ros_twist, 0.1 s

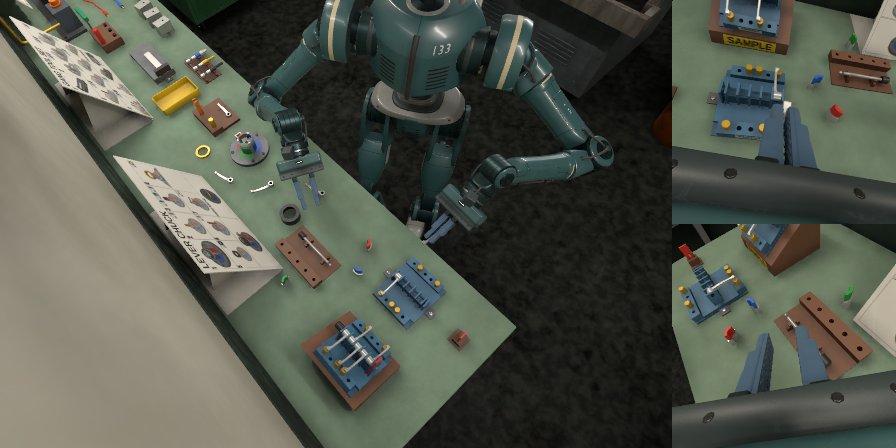R 501 -156 155, 67 47 -57, 57 -82 0, 24. L 503 157 155, 67 -47 -57, -57 -82 0, 4. Base. Camera 934 133 1062, -39 -21 -90, -33 94 -7

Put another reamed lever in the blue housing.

right_twist: {linear: {x: 0.000, y: 0.000, z: 0.000}, angular: {x: 0.00, y: 0.00, z: 0.00}}
right_gripper: {position: 0.024}
left_twist: {linear: {x: 0.000, y: 0.000, z: 0.000}, angular: {x: 0.00, y: 0.00, z: 0.00}}
left_gripper: {position: 0.000}
cmd_vel: {linear: {x: -0.123, y: -0.117}, angular: {z: 0.02}}
